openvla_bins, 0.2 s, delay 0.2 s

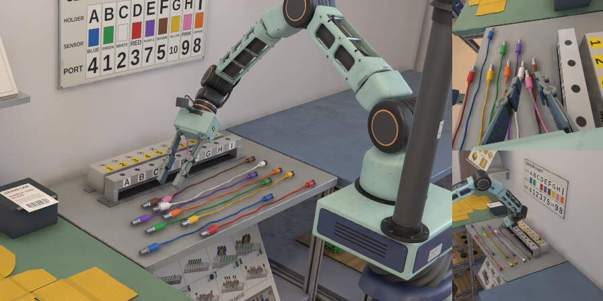R -134 65 1842, -40 86 -31, -88 -26 41, 31. Base. Camera 855, 9 -92 -39

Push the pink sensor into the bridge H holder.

126 138 129 129 130 129 44 128 128 128
